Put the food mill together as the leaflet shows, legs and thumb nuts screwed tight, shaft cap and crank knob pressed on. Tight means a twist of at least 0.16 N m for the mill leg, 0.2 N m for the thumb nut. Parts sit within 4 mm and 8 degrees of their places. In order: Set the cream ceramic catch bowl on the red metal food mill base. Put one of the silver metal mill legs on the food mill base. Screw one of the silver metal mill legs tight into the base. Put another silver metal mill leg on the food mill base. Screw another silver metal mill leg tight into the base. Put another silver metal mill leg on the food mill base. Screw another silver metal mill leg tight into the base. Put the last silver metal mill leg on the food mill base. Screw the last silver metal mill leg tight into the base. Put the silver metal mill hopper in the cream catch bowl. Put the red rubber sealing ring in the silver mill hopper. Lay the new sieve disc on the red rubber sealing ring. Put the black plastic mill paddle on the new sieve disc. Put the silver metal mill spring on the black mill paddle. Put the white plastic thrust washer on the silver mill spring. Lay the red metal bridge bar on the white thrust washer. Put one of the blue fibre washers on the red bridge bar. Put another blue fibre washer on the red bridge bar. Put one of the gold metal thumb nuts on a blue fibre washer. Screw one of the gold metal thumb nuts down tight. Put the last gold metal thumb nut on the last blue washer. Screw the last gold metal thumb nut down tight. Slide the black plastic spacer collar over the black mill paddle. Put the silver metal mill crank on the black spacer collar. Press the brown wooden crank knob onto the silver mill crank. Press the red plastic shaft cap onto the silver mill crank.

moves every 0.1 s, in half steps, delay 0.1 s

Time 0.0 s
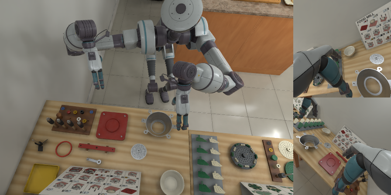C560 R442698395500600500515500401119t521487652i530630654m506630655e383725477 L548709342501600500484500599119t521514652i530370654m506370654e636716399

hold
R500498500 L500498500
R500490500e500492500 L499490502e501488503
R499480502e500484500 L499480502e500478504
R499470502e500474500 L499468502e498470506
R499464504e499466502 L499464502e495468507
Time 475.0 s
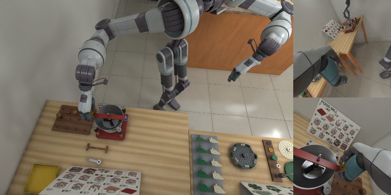C560 R428734356499600502492502400021t522537652i534580654m509579653e439696492 L649723415498600500579501562023t521472653i522412654m509446593e738679521

R496500499499408497500e474470466
R496500499500410496500t500497501i500502501m500502501
R499498497500432496500t500497501i500499501m500498501e485502449
R499498497499464497500i500497501e498516467
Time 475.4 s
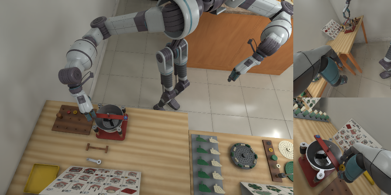C560 R427734355499600500548500412025t521535653i534581654m509580654e435691484 L649723415498600500579501562023t521472653i522412654m509446593e738679521

R500500500501514498500i500495500m500496500e519542496
R501500503502558501500t500505500i500499500m500499500
R503500503500586500500t501510499i499497499m500498499e531532546
R503500503499594502500t501515497i499495498m500496498
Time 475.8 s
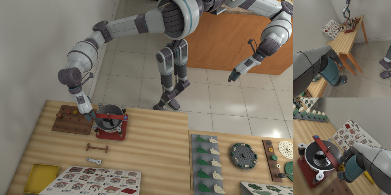C560 R428734355500600501521501402019t521537653i534578655m509577654e439698488 L649723415498600500579501562023t521472653i522412654m509446593e738679521

R504500500497596501500t501512497e531540525
R503500497499596502500t502512497i499492498m500493498
R503500497499598502500
R503500497499600502500i499493498e524560456
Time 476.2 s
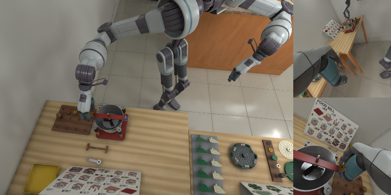C560 R428734356501600501456501410017t521539653i534577654m509576654e444706489 L649723415498600500579501562023t521472653i522412654m509446593e738678521

R503500497499600502500
R503500497499596502500e505538427
R501500496501588503500e494520422
R501500496503556503500
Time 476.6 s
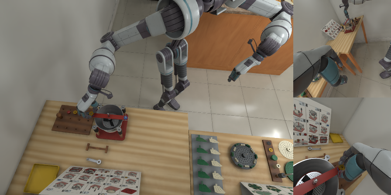C560 R428734355501600499410500456017t520538653i534576654m509576654e447716477 L650723415499600500579501562023t521472653i522412654m509446593e738679521

R501500496503524503500
hold
Rt504512497i499495499
hold
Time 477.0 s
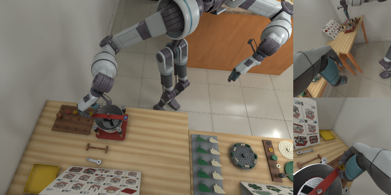C560 R429734355500600500406500466017t520538653i534576654m509576654e446716473 L649723415498600500579501562023t521472653i522412654m509446593e738679521

Rt502506499i499497499m500497499
R501500498500502500500t499500500i500500499m500500501
R501500498500478500500t499500500m500501500
R501502498503428499500t500499500i500501500e489460567
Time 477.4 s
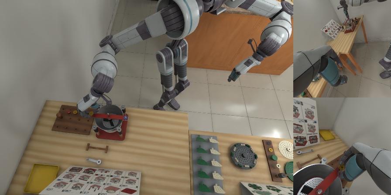C560 R429734355500600500408500462020t519537653i534577654m509577655e446716474 L649723415498600500579501562023t521472653i522412654m509446593e738679521

R500502500503394499500m500501499
R498498506498388499500t501499499i500502500
R498500506496394499500t500498500i500503500m500503500
R497498501497400497500t500498500m500503500
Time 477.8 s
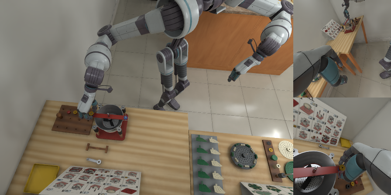C560 R428734356499600502456501410023t520536653i534579654m509579654e442703490 L649723415498600500579501562023t521472653i522412654m509446593e737678521

R499498497497406497500
R497500497499408497500e474452494
R496500499499408497500t501500500i500501500
R496498499499408497500
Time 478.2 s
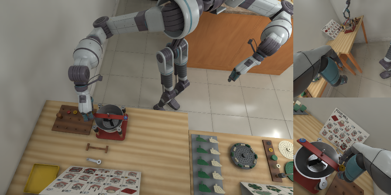C560 R428734355498600501519502402026t520535653i534581654m509581654e437693490 L649724415498600500579501562023t521472653i522412654m509446593e738679521

R498498499500422496500t501503500i500498500m500497500e482494452
R498500499501454498500t501505500i500496500m500495500e494512461
R501500498501498498500m500495500e513538484
R502498501501546498500t500501500i500501500m500499500e526542521
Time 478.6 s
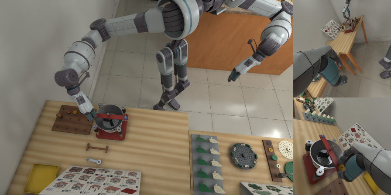C560 R427734355499600500550501413020t521537653i534579654m509577654e436695483 L649723415498600500579501562023t521472653i522412654m509446593e738679521

R503500503500580500500t501506498i499499499m500499499
R504500501500592500500t502511497i499496499m500497498e528526543
R504500500499594502500t502513496i499494498m500495497
R503500499499596502500t502511497i499494499m500494498e529546507
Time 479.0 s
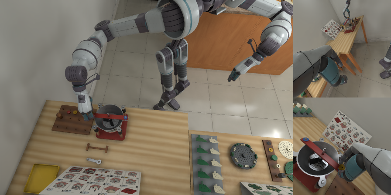C560 R428734356501600501494501400017t521540652i533578654m509577654e441701490 L649723415498600500579501562023t521472653i522412654m509446593e738679521

R503500497499598502500
R503500497497602501500
R503498497499600502500t502511497
R501500496501596503500
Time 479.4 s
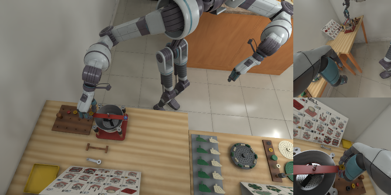C560 R428734356501600500432501427016t521540652i533577654m509576654e447712485 L649723415498600500579501562023t521472653i522412654m509446593e738679521

R501500496501592503500t502510497m499496498e496524417
R501500496501570503500t501505499i500498499m500498499
R501500496503536503500t501500500i500501500m501500500
R499500497504478501500t501500500m501501500e489480517
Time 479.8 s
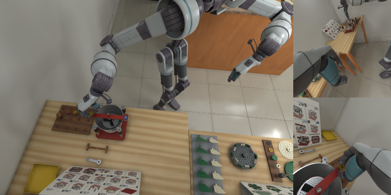C560 R429734355501600499406500466017t520539653i533577654m509576654e447717474 L649723415498600500579501562023t521472653i522412654m509446593e738679521

R500500500504420501500t501500500i500502500m500501500
R499500502502390501500t501500500m500501500
R499500504498388499500t500499500i500503500m500502500
R499498502496394499500
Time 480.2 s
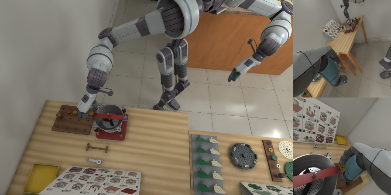C560 R428734355499600502444501417021t521537653i533580654m509579654e443706487 L649723415498600500579501562023t521472653i522412654m509446593e738678521

R498498499497402497500i500501500
R498500499499406497500
R496500499499408497500
R496498499499408497500
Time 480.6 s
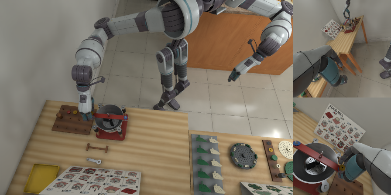C560 R428734355498600502506502400023t521537653i533581654m509579654e438694491 L649723415498600500579501562023t521472653i522412654m509446593e738678521

R496498499500408496500t501499500i500501500m500501500e476484450
R499500497499428497500i500498500m500497500
R499500497499460497500i500497501e498516467
R500500500501508498500t500499500e517538496
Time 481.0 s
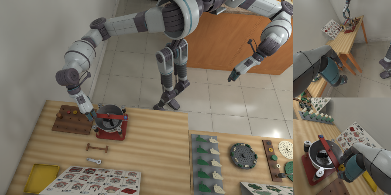C560 R427734355499600500552500415022t521536653i533580654m509578654e435692483 L649723415498600500579501562023t521472653i522412654m509446593e738679521

R501500503501554498500i500499500m500501500e530544529
R503500503500586500500t500505500i500498499m499498500
R504498501500594500500t501511498i500496498m499496499e527526541
R504500500499594502500t501514497i499494498m499493498
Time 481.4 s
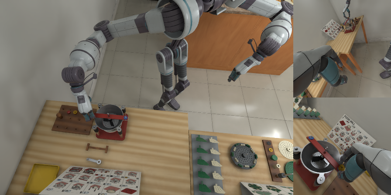C560 R428734356500600501507501400018t521538653i534578654m509577654e440699489 L649723415498600500579501562023t521472653i522412654m509446593e738679521

R503500499499596502500e529548507
R503500499499600502500t502511497i499494499m500493498
R503500499499602502500m500494498
R501500496499600502500t502512497
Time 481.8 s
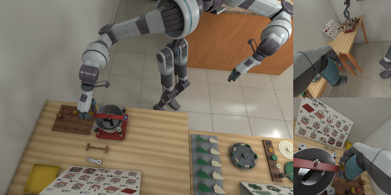C560 R428734356501600500443501418016t521539653i534576654m509575654e446710487 L649723415498600500579501562023t521472653i522412654m509446593e738678521

R501500496501596503500e506542423
R501500496501590503500t502509498i499496499m500495498e494522422
R501500496503562503500t501504499i500499499m500498499
R501500498503526503500t501500500i500501500m500501500
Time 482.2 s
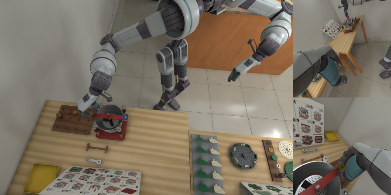C560 R429734355501600499407500463016t520539653i534576654m509575654e447716474 L649723415498600500579501562023t521472653i522412654m509446593e738679521

R501502498504464501500t501500500
R500502500502412501500t501500500i500502500m500501500
R499500502500388500500t500499500m500501500e485436595
R499498504498390499500t500498500i500503500m500503500
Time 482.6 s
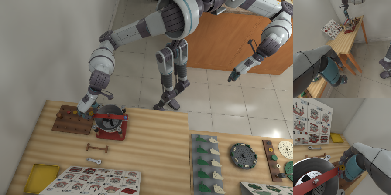C560 R428734355499600502432501427020t521537653i534578654m508577654e444709485 L649723415498600500579501562023t521472653i522412654m509446593e738679521

R499498502499396497500t500497500m500503500
R498498499497402497500
R496500499497406497500t500500499i500501500
R496500499497408497500t500501500m500502500e476462489
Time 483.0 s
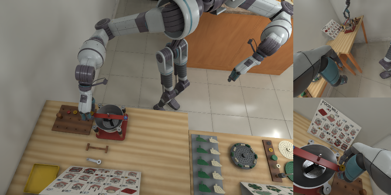C560 R428734355499600501494501400025t521535653i534580654m508580654e439695492 L649723415498600500579501562023t521472653i522412654m509446593e738679521

R496498499499408497500t501500500i500501500
R498500499499410497500m501499500
R499500497501434498500t500503500i500497500m501495500e485500451
R499500497e501522470
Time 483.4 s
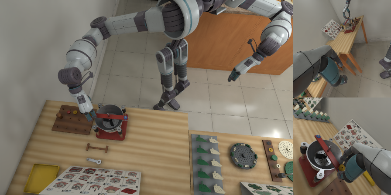C560 R428734355499600500549500413024t521535653i534580654m509579654e435692484 L649723415498600500579501562023t521472653i522412654m509446593e738679521

R500498500501520498500t500504500i500496500e520542499
R501500503501562498500t500501500i500501500
R503500503500588500500t501505499i499499500m499498499e531532546
R504500501499594502500t502510497i499496499m499496498
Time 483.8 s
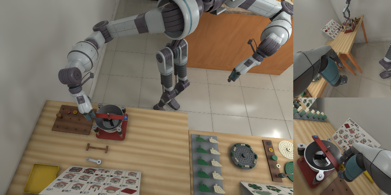C560 R427734355500600501520501402020t521537653i534579654m509577655e439699488 L649723415498600500579501562023t521472653i522412654m509446593e738679521

R504500500499594502500t502512496i499494498m499494497e530540522
R503500497499596502500t502512497i499494498m500493498
R503500497499600502500i499494498
R503498497499602502500
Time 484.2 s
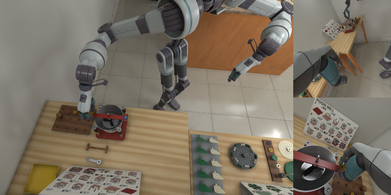C560 R428734356501600501455501411016t521539652i533577654m509575654e445707489 L649723415498600500579501562023t521472653i522412654m509446593e738678521

R503498497499598502500m500495498
R501500496501594503500e505540427
R501500496501584503500e495522423
R501498496501554503500
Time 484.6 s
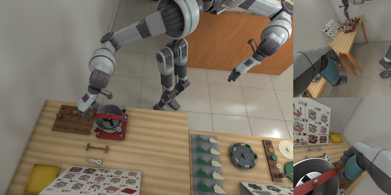C560 R428734355501600500410501456016t521539653i533577654m509575654e447716477 L649723415498600500579501562023t521472653i522412654m509446593e738679521

R501498496501522503500
hold
hold
R499500497502500501500
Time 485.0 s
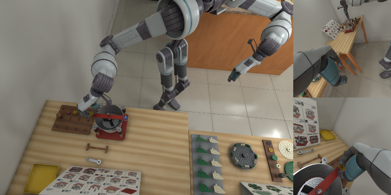C560 R429734355500600500406500465016t520539653i533577654m509575654e447717474 L649723415498600500579501562023t521472653i522412654m509446593e738679521

R500500496502502501500t501505499i500498500m500498499
R501500496502496501500t500499500i500501500m500501500
R501500496502454501500
R501500498500406500500i500501500m500501500e488448587
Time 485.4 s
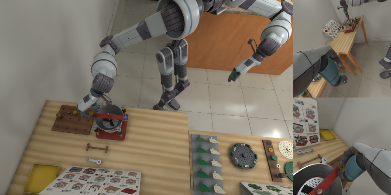C560 R429734355500600501410500456019t520537653i533577654m509577654e446715475 L649723415498600500579501562023t521472653i522412654m509446593e738679521

R499500504500386500500t501500500i500501500
R498498506498390499500t500499500i500502500m500501500
R499500502497398497500t500498500m500502500
R499498497497404497500
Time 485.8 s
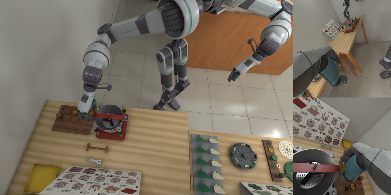C560 R428734356499600502464501407022t520536653i533579654m509578654e442701491 L649723415498600500579501562023t521472653i522412654m509446593e738679521

R498500499497406497500t500499500e475448503
R496498499499408497500m500501500
R496500499499408497500t501500500i500501500m500502500
R498500499499412497500t501501500i500501500m500499500
